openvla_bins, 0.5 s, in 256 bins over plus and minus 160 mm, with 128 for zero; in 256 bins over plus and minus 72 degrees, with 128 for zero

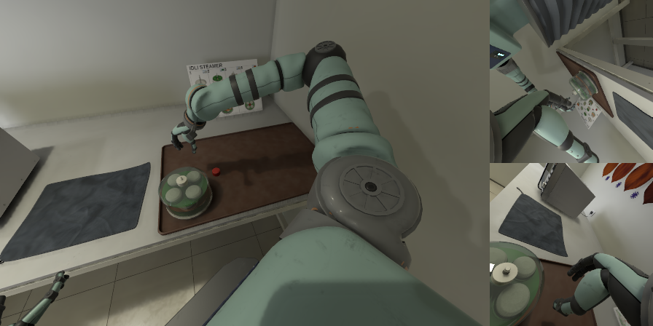R -199 -49 559, 0 70 71, -93 -26 25, 44, tips 13 12 104, 18 69 105, 3 69 105. L -422 252 323, -35 -53 78, -94 26 -24, 81, tips 13 10 103, 18 -89 104, 3 -90 105. Base. Head -44 47. Camera 1550, 0 -68 -73

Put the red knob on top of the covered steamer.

166 141 179 129 104 103 146 128 128 128 128 128 128 128 128 128 128 128 128 128 128 128 255 128 128 128 128 128 128 128 128 128 128 128 128 128 128
